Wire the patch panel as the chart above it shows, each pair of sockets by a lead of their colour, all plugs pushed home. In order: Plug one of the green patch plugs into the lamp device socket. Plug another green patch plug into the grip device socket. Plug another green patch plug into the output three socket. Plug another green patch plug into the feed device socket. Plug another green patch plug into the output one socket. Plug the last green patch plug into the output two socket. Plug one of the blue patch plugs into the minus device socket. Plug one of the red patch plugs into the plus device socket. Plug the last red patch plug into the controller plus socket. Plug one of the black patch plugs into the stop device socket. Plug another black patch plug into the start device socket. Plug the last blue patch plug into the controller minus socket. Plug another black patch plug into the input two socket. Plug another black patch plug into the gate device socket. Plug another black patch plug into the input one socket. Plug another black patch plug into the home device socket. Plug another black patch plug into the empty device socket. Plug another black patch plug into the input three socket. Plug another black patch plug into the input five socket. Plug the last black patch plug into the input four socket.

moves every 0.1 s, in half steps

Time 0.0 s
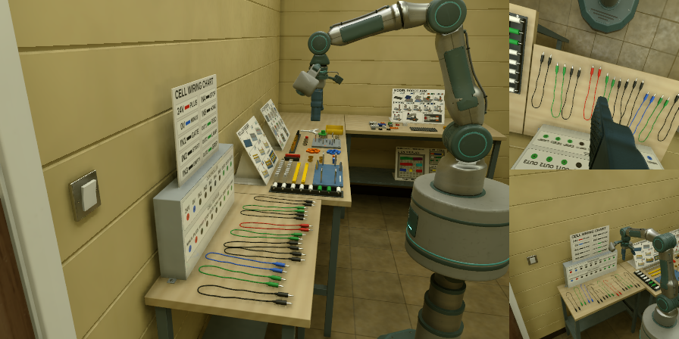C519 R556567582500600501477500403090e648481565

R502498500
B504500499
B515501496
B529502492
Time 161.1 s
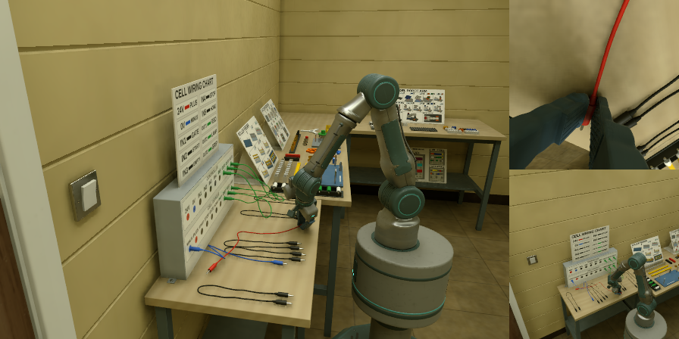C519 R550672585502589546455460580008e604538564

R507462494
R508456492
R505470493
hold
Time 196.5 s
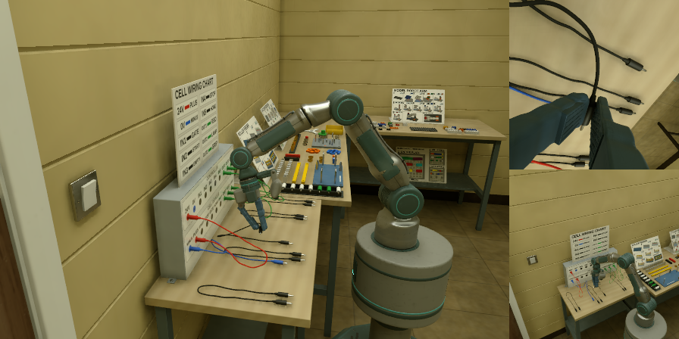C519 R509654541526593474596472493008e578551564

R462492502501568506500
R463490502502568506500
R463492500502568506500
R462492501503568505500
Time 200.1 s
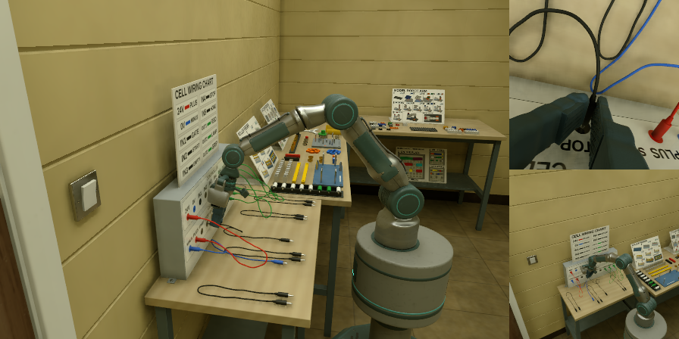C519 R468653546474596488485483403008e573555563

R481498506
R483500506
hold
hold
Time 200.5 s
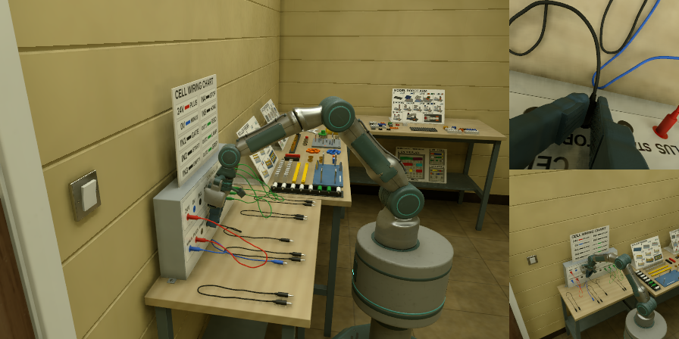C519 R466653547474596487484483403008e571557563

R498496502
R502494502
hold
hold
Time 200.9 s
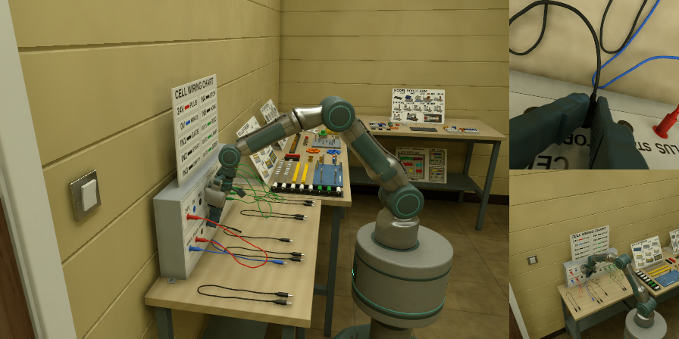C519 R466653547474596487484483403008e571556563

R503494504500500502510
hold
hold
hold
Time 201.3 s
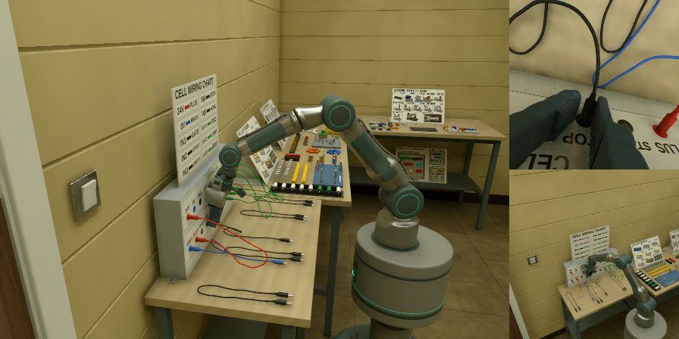C519 R466653547473595487485483403018e572556563

R506494501
R518478500500492500500
R534460497498482500500
R553456488498462500500
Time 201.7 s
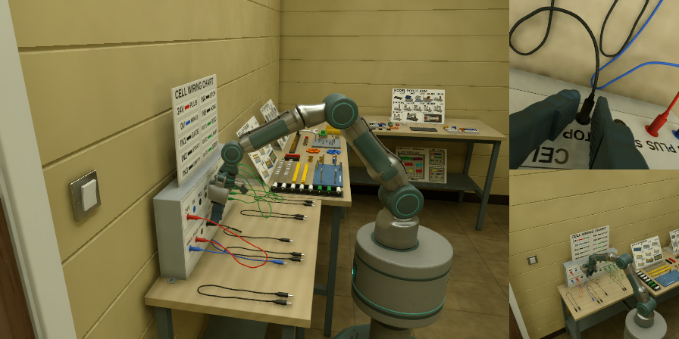C519 R469649547474595485491482402018e575553564

R566464483496442499503
R569476480496434498500
R565484482494432498500
R564492484494432497497
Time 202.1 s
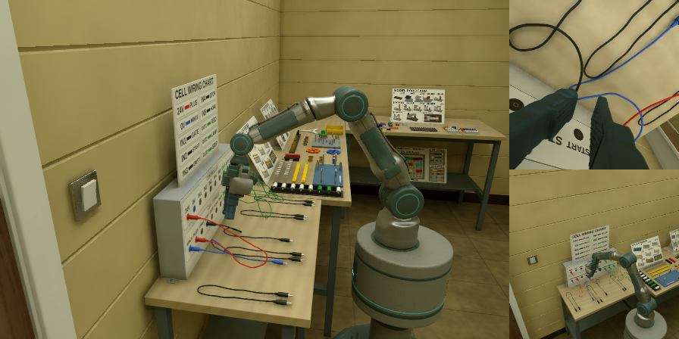C519 R482644542483595473535480408021e582548565

R559496485495432496500
R559498483495432496500
R556498483496432495500
R557498484497432495500
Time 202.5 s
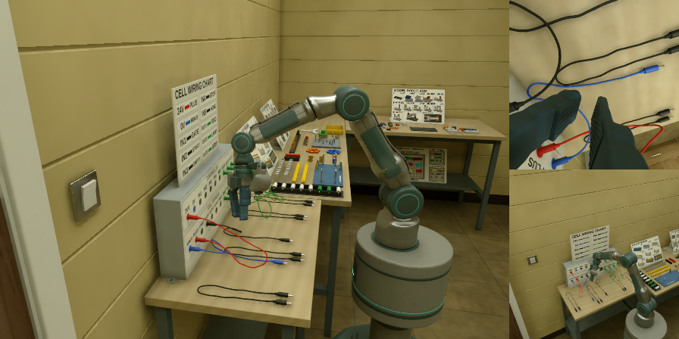C519 R494643538501594466574477437017e583548566

R554498487497432494500
R553498488498432494500
R551498489499434494500
R552500490500434494500
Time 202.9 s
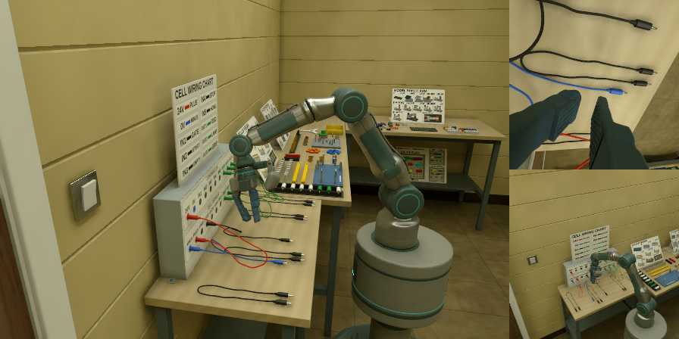C519 R505644535521593470594473481017e581549563

R551502490500432494500
R551502490501432494500
R550504489502432494500
R550506485502434496500
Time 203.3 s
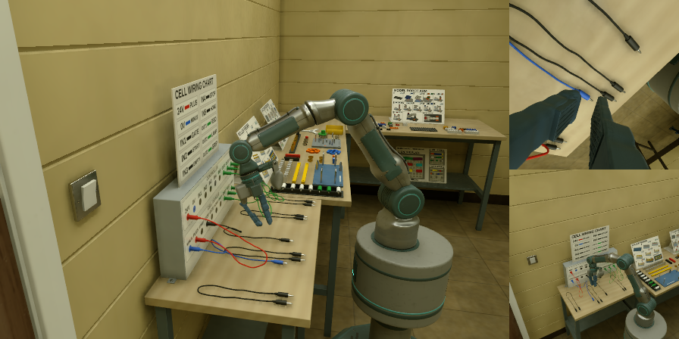C519 R516645533536592486591469529017e580550558

R547508484501434496500
R547510483502434494500
R546516481505432496500
R547522477505432496500
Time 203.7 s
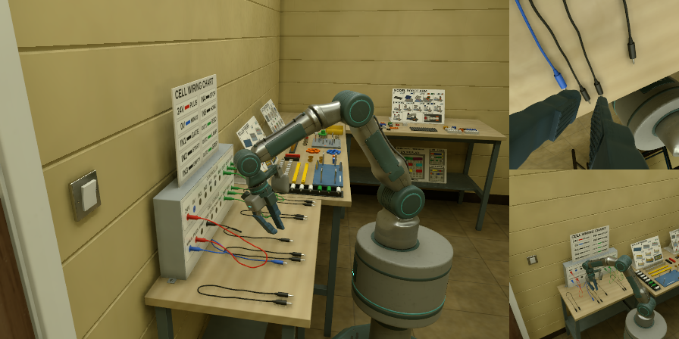C519 R526648529541591507565466568017e582550551

R547526474504434498500
R544538472504436499500
R541548472503442498500
R530552484502462499500
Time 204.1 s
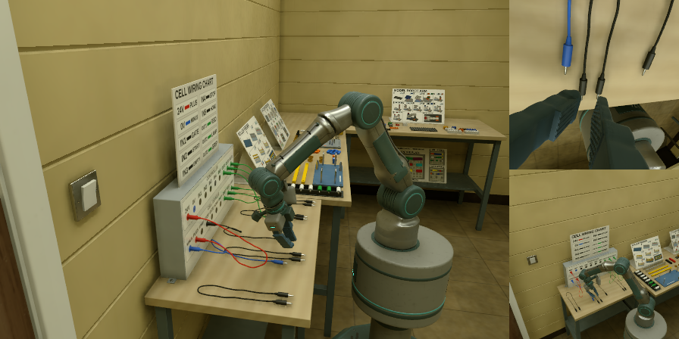C519 R536656523534590528526462589017e586550543

R517546500500482500500
R506526506
hold
hold
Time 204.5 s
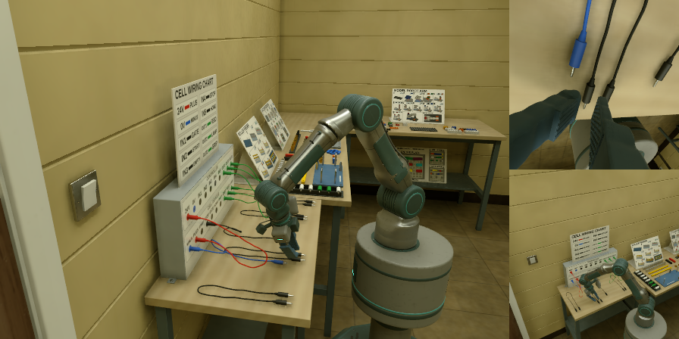C519 R537663523532590531518462591017e585551541

hold
R505508509
R507520517
R505524517
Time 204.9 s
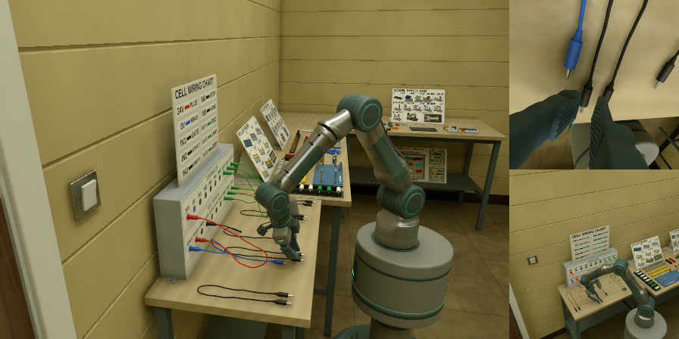C519 R538666525532590531518462591017e585551541

R504524511501498502500
R502522508
R502520501500500500496
R500514500
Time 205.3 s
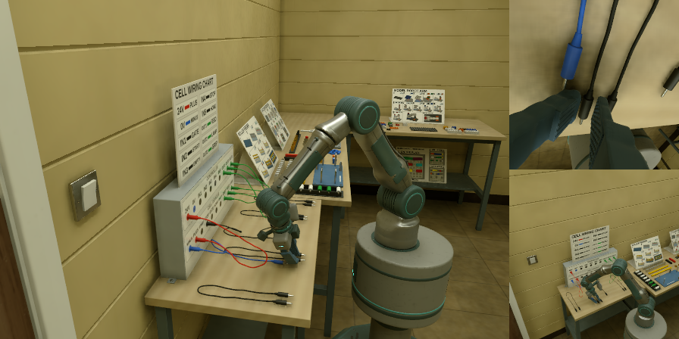C519 R538671526532589531518462591017e583553540

R501512502500500500493
R502508501
R502508501
R502504501
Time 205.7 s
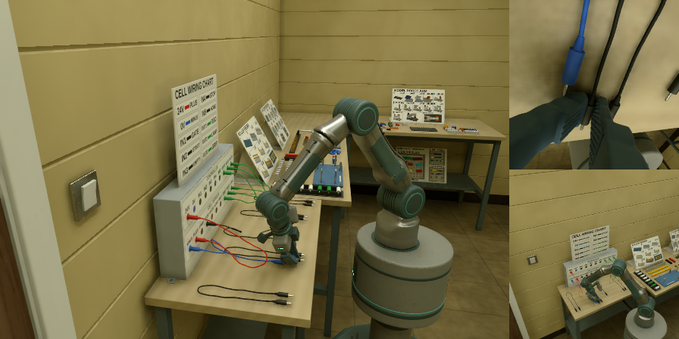C519 R538673526532589531518462591010e582554540

R502506501500500500497
R502508501
hold
R502508501498500501500
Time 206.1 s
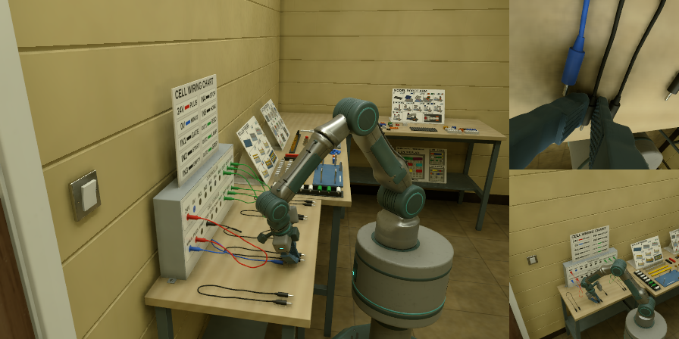C519 R538673526532589532518461590008e581554539

R502506501
hold
R502502501
R502490499
R503474497
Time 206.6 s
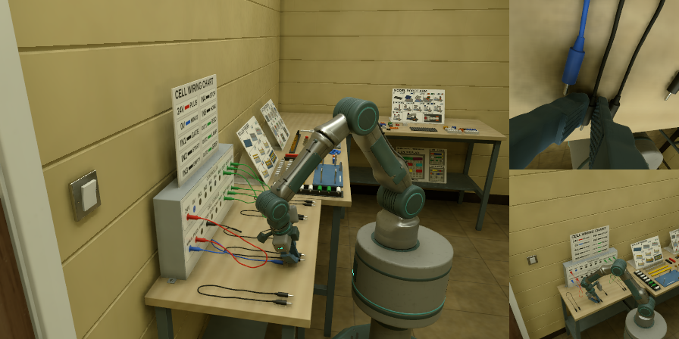C519 R538672525532590531518462591008e582554540

R503458495
R500454494
R501470496
hold
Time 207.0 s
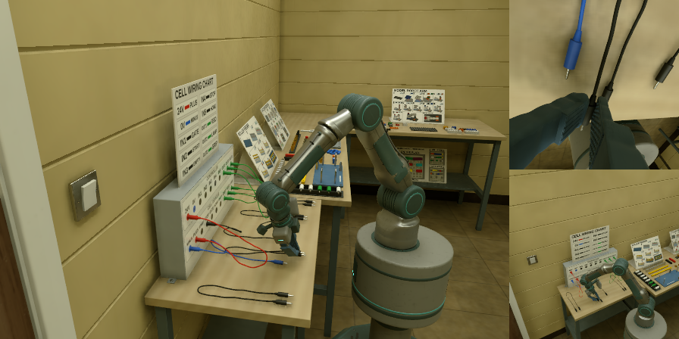C519 R538665524531590531518462591008e585551541

R502498499
hold
hold
hold
R486474508500514500500
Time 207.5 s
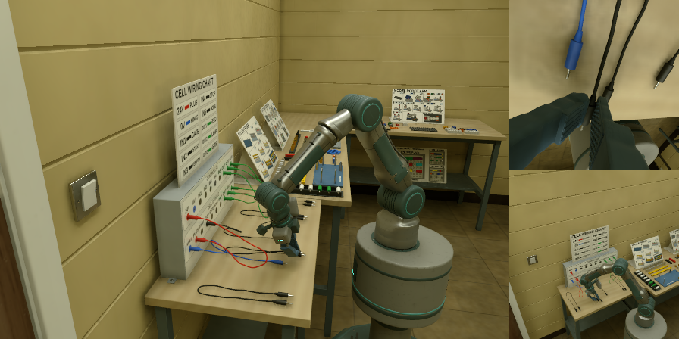C519 R538665524532590531518462591008e585551541

R469454516498530501500
R460452524496548501500
R460460528496560502500
R459468529496566502500
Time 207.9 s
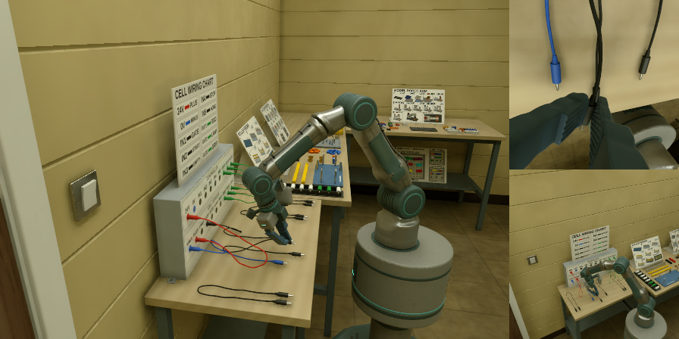C519 R530656528539590518547464581008e582551547

R461474528495568503500
R462478524496568504500
R462478520496568505500
R462482518498568503500
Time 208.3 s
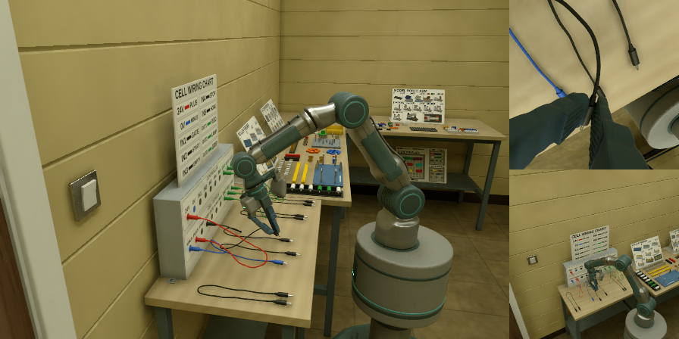C519 R520651533540592494581468549008e579552556

R460484518500568504500
R460488518500568506500
R460488516499568506500
R461488515500568506500
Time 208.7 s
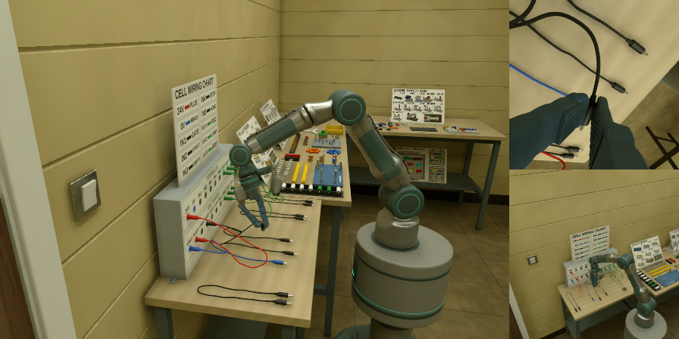C519 R511649537529593476596471502008e579551562

R459490514500568506500
R458490514501568506500
R456492514502566506500
R455492512503566505500
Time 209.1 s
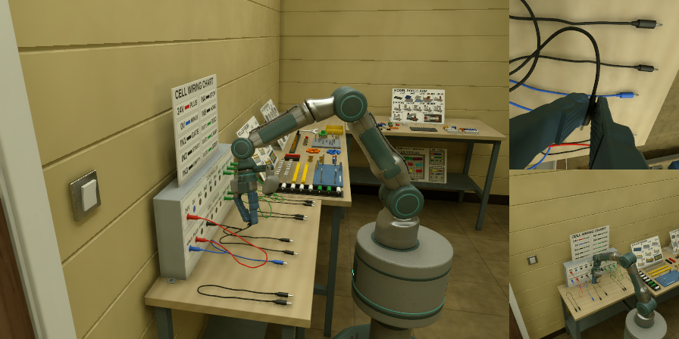C519 R501647540511594467585474455008e582549566

R455492511503568505500
R452494507504568505500
R451496505503568506500
R446498502504568505500
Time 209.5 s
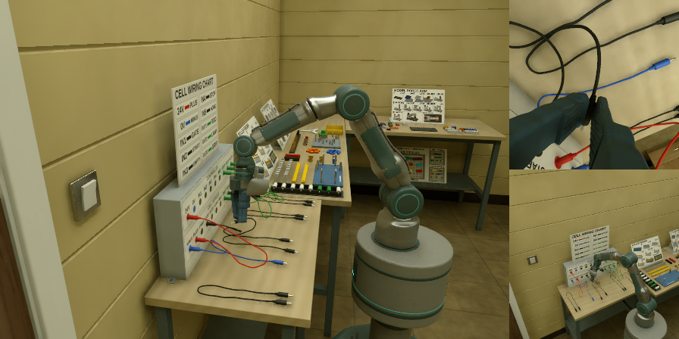C519 R490647542492595469553478418008e583548566

R445500499505568503500
R446508489506568502500
R446514477503566503500
R450516467504560503500
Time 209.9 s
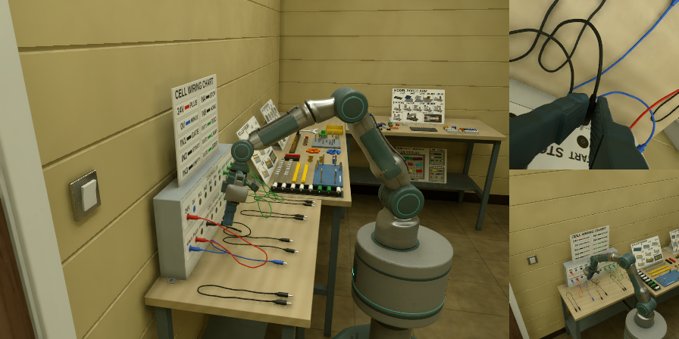C519 R478649539477595480507481402008e580550562

R457518461504548502500
R469518466502528502500
R480514475
R490506490
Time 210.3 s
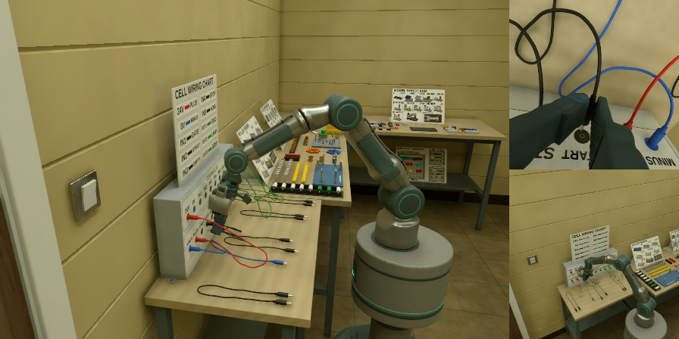C519 R470653533474596488484483403008e575554557

R497498496
hold
hold
R498498502
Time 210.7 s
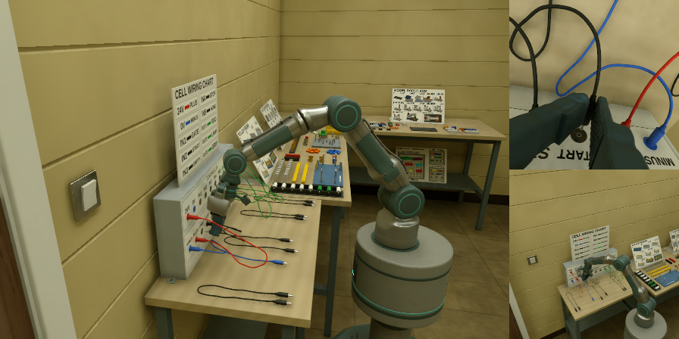C519 R470653532473595488485483403008e574555557

R495496503
R491496504
R490496502
R488498502
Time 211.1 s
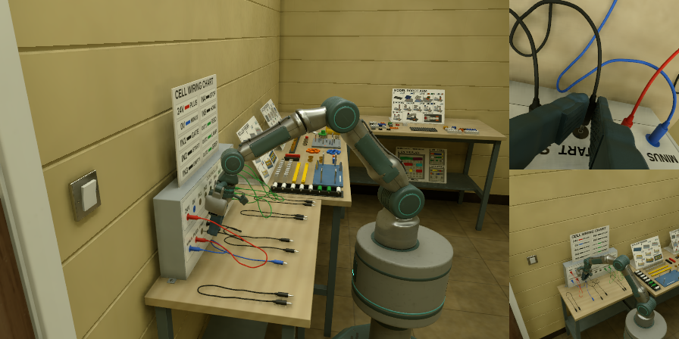C519 R468653532473596488485483403008e573556557

R489498504
hold
R498496502
hold
hold
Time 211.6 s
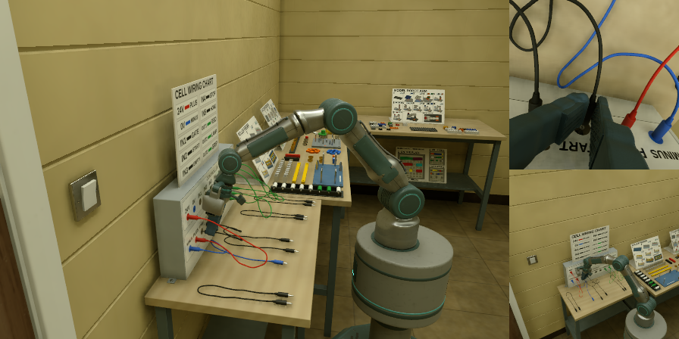C519 R466653533473596487485483403008e571557557

R493496504
R483498506
R481498506
R483496506
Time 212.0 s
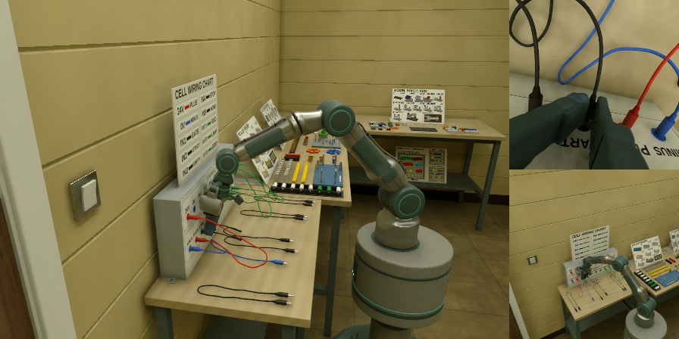C519 R464653533474596487485483403008e569559557

hold
R495496505
R499496504
R503496504
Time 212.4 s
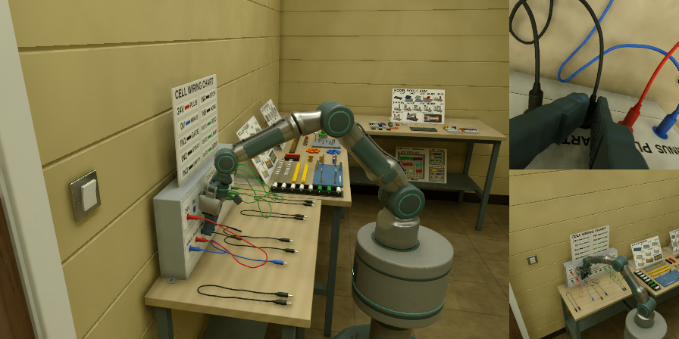C519 R463653533474596487485483403008e569559557

hold
hold
R503494504500500502509
hold
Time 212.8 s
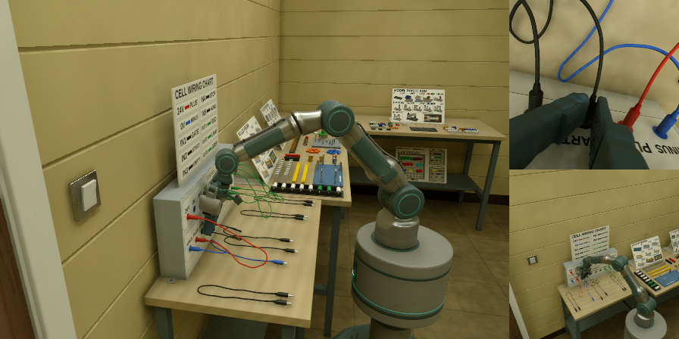C519 R463653533473595487485483403008e569559557

hold
R503496504
R505494503
R516476501500492500500
